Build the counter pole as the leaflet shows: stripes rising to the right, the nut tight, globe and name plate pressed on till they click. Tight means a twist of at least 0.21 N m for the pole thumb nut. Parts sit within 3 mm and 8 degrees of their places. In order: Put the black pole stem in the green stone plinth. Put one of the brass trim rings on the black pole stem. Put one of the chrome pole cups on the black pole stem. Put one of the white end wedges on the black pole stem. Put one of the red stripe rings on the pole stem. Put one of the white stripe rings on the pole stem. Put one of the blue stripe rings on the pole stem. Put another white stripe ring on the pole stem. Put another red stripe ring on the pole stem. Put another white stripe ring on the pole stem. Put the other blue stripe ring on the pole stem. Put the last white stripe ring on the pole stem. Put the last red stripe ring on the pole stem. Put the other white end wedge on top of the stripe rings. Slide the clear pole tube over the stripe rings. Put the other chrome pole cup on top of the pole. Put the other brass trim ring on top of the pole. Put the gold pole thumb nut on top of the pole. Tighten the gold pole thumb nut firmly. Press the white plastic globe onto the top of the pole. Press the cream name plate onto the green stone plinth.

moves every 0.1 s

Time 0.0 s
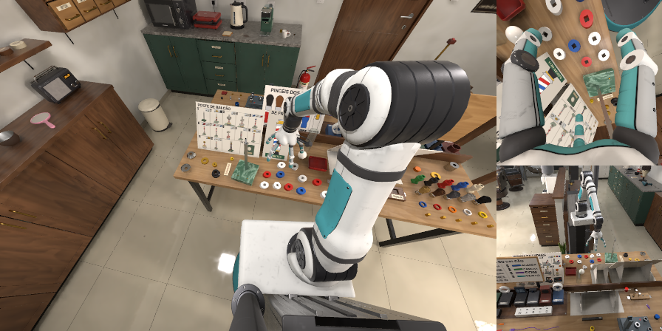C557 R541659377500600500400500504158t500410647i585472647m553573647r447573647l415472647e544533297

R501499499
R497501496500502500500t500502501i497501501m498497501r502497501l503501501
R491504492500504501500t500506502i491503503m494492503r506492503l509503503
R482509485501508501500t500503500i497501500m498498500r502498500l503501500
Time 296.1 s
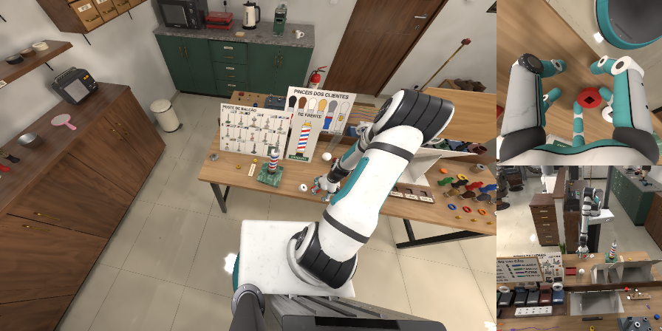C557 R603717350502600499408502539070t500457645i537488644m527532645r472533645l463488645e583559320

Rl506502499
Rt500497502i507498503m499505502r501504502l493498503
Rm500507502r500506502
Rm499507501r501507501
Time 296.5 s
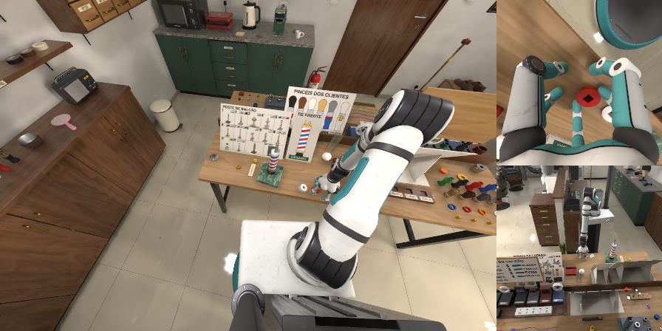C557 R603717350502600499408502539069t500458646i538488646m528533646r472532646l462488646e583559320

R500498499m498506501r502506501
R500496499m497505501r504505501l498499500
R500491499m496503500r504503500
R499488499r505501500
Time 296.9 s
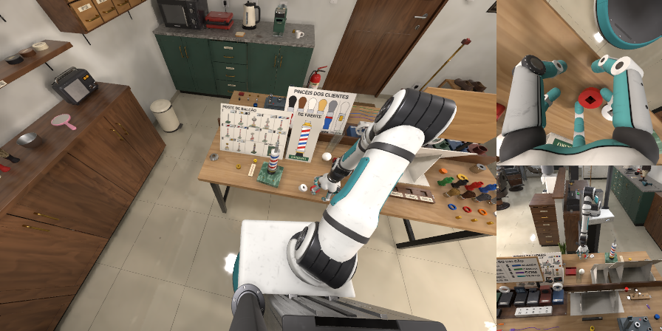C557 R603715349502600499408502539077t500456647i541487647m528539648r472539648l458487647e582558319

R500486499m495499499r505500499
R500488500r505499499
R500492500m494498499r505498499
Rm494497499r505497499
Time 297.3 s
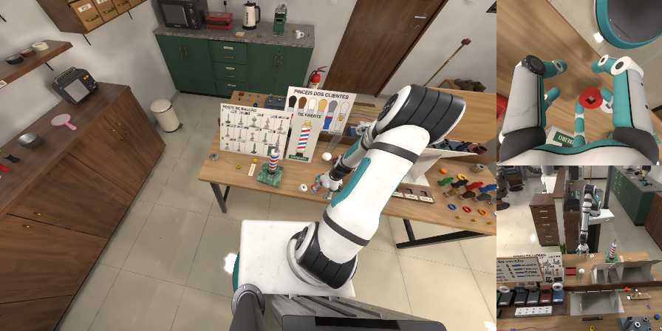C557 R603711350502600499408502539077t500456647i541487647m528539647r472539647l458486647e580554317

Rr506497499
Rm494496498r506497498
Rm493496498r507497498
Rm493496498r507497498
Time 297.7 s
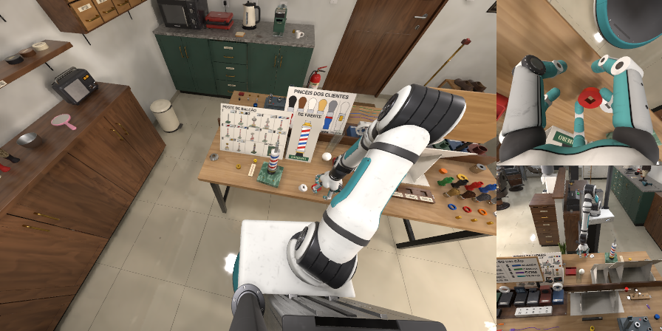C557 R603711350502600499408502539074t500456647i541487647m528537647r473537647l458486647e580554317

Rr507497499
Rm492497499
R499496500
R496489501r508497499
